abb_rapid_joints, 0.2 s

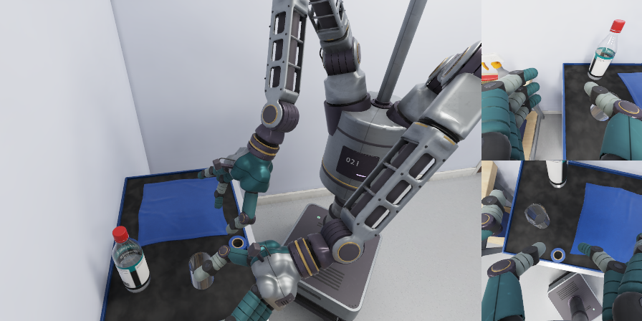R joints -7 38 -7 111 103 -31 11, 750 -264 172, 36 -25 -90, -55 -84 2, 79, tips 0 -54 232, 37 165 206, 0 53 235, -37 164 206. L joints -7 68 -4 79 120 30 -68, 991 -149 162, 64 -64 -43, -71 -71 0, 110, tips 0 71 232, 37 -68 235, 0 -68 235, -37 -68 235. Torso joints 305. Camera 1224 85 834, -67 -42 -61, -55 84 2
T_ROB_R: MoveAbsJ [-7.4,38.1,-6.9,111.4,102.8,-30.9,10.9], vmax, fine, tool0;
T_ROB_R: g_MoveTo 78.8;
T_ROB_R: Set_thumb [0.0,-54.5,232.1];
T_ROB_R: Set_index [36.8,164.5,206.3];
T_ROB_R: Set_middle [0.0,52.6,235.0];
T_ROB_R: Set_ring [-36.8,164.2,206.5];
T_ROB_L: MoveAbsJ [-7.1,67.6,-4.0,79.3,120.2,29.6,-68.4], vmax, fine, tool0;
T_ROB_L: g_MoveTo 110.2;
T_ROB_L: Set_thumb [0.0,70.8,231.6];
T_ROB_L: Set_index [36.8,-67.7,234.8];
T_ROB_L: Set_middle [0.0,-67.7,234.5];
T_ROB_L: Set_ring [-36.8,-67.6,234.6];
Set_torso [304.6];

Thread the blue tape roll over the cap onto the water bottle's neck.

T_ROB_R: MoveAbsJ [-9.7,41.6,-8.9,113.6,96.9,-29.2,20.3], vmax, fine, tool0;
T_ROB_R: g_MoveTo 78.5;
T_ROB_R: Set_thumb [0.0,-54.7,232.2];
T_ROB_R: Set_index [36.9,164.6,206.2];
T_ROB_R: Set_middle [0.0,51.6,235.0];
T_ROB_R: Set_ring [-36.9,164.2,206.4];
T_ROB_L: MoveAbsJ [-5.6,67.1,-3.9,79.0,117.1,29.8,-66.3], vmax, fine, tool0;
T_ROB_L: g_MoveTo 111.0;
T_ROB_L: Set_thumb [0.0,70.9,231.5];
T_ROB_L: Set_index [36.9,-68.0,234.8];
T_ROB_L: Set_middle [0.0,-67.4,234.5];
T_ROB_L: Set_ring [-36.9,-68.0,234.6];
